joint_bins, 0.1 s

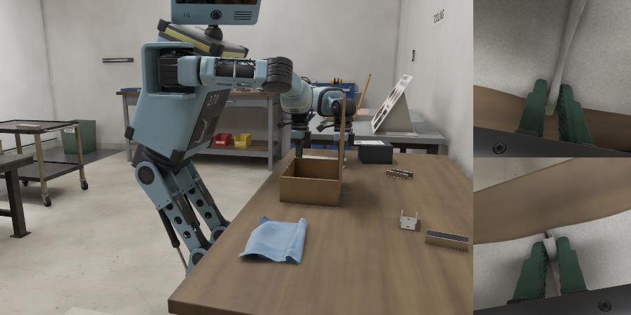R joints 113 -8 -115 82 93 -65 93, 413 101 13, 0 0 -100, 7 100 0, 14. L joints 98 15 -90 67 -103 80 -131, 577 88 13, 0 0 -100, 6 100 0, 14. Torso joints 434. Base. Camera 637 -1416 378, -30 93 -23, 95 30 -1

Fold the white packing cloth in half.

128 128 128 128 128 128 128 31 128 128 128 128 128 128 128 31 128 128 128 128
